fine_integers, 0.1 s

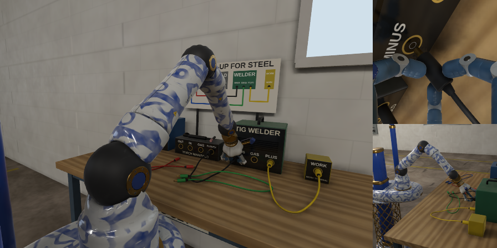R 722 -124 911, 67 -9 -74, -73 11 -68, 22, tips 0 -20 131, 16 9 132, -16 9 132. Base. Camera -186 -229 1216, 91 38 -15, 38 -92 2
72228,-12430,91128,-16683,19266,-7441,2176,0,-1967,13146,1637,859,13184,-1622,887,13206,0,0,0

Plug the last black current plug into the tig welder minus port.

72951,-12532,91102,-16685,19260,-7453,667,0,-2000,13092,736,655,12683,-727,815,12784,-9,0,1
